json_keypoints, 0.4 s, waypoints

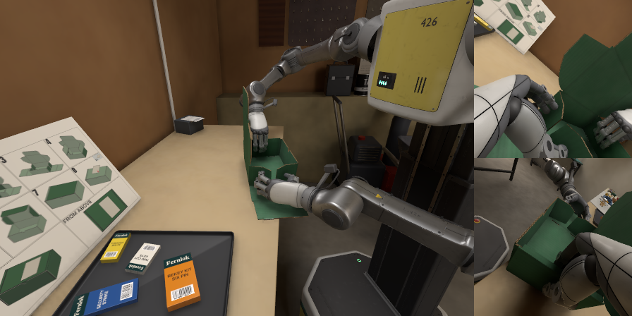R 404 -309 891, -1 -4 -100, 13 99 -4, 3, tips 17 38 133, 23 57 135, 7 58 134, -11 59 130. L 431 -69 901, -10 -98 -17, -99 10 0, 61, tips 12 -11 133, 25 -86 135, 6 -89 135, -11 -89 132. Camera 636 527 1263, -14 -89 -43, -98 17 -4
{"right": {"points": [405.0, -303.7, 1010.8, 402.3, -320.0, 891.4, 405.4, -297.1, 890.4], "thumb": [16.6, 38.1, 133.3], "index": [22.5, 57.0, 134.5], "middle": [7.0, 57.9, 134.4], "ring": [-11.4, 58.6, 129.7]}, "left": {"points": [442.8, 48.1, 921.6, 390.6, -65.3, 900.9, 470.7, -73.6, 900.9], "thumb": [12.2, -10.7, 132.6], "index": [25.4, -86.2, 134.8], "middle": [6.4, -88.8, 134.9], "ring": [-11.2, -88.8, 131.7]}}

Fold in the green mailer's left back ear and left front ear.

{"right": {"points": [406.1, -304.7, 1009.2, 403.6, -319.2, 889.7, 406.2, -299.4, 888.9], "thumb": [20.6, 73.1, 116.4], "index": [21.1, 36.6, 124.7], "middle": [5.8, 49.4, 129.7], "ring": [-11.3, 56.0, 129.1]}, "left": {"points": [442.5, 40.6, 920.1, 389.9, -72.7, 899.5, 470.5, -81.1, 899.5], "thumb": [12.3, -10.4, 132.6], "index": [25.0, -85.9, 134.8], "middle": [6.5, -88.8, 134.8], "ring": [-11.3, -88.2, 131.4]}}
